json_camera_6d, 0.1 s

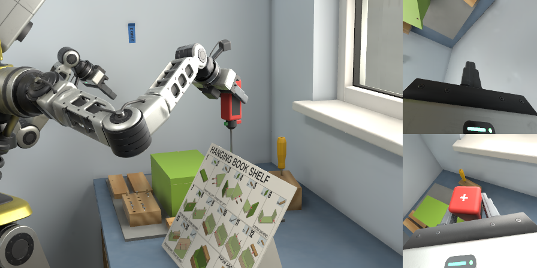R 88 -97 1511, 54 41 73, 77 12 -63, 50. L -311 -134 1988, 60 57 57, -61 -14 78, 0. Base. Camera 613, -3 -98 -22
{"right": {"position": [0.088, -0.097, 1.511], "rotation": [0.345, -0.905, 0.251, 0.768, 0.118, -0.630], "gripper": 0.050}, "left": {"position": [-0.311, -0.134, 1.988], "rotation": [-0.521, 0.813, -0.261, -0.610, -0.141, 0.780], "gripper": 0.000}, "base": [0.000, 0.000, 0.000]}

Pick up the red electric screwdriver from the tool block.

{"right": {"position": [0.087, -0.099, 1.517], "rotation": [0.341, -0.905, 0.254, 0.773, 0.117, -0.624], "gripper": 0.040}, "left": {"position": [-0.309, -0.134, 1.987], "rotation": [-0.520, 0.813, -0.261, -0.610, -0.141, 0.780], "gripper": 0.000}, "base": [0.000, 0.000, -0.013]}
